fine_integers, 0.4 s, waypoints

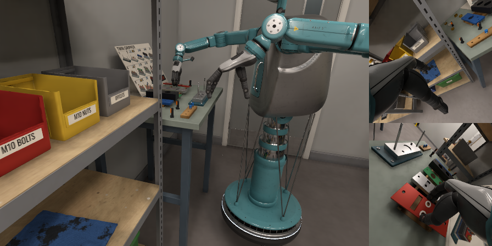R 564 -274 892, 0 0 -100, 20 98 0, 42, tips 15 16 124, 24 73 125, 7 73 124. L 318 449 1023, 0 0 -100, -100 0 0, 96, tips 15 12 123, 21 -106 124, 4 -106 125. Base. Camera 403 1172 1210, 7 -92 -37, -100 -8 3
56395,-27431,89193,3203,31228,-23,4186,1479,1611,12424,2368,7290,12495,674,7304,12441,31848,44935,102347,22255,-22172,-9,9600,1519,1199,12310,2120,-10566,12424,410,-10620,12530,0,0,0

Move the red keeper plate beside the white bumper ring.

56488,-27475,90343,3204,31227,1,2713,1722,4115,11809,2242,6133,12237,612,6122,12088,31860,44937,102335,22256,-22171,-10,9600,1519,1196,12311,2120,-10565,12424,410,-10619,12530,4,15,0
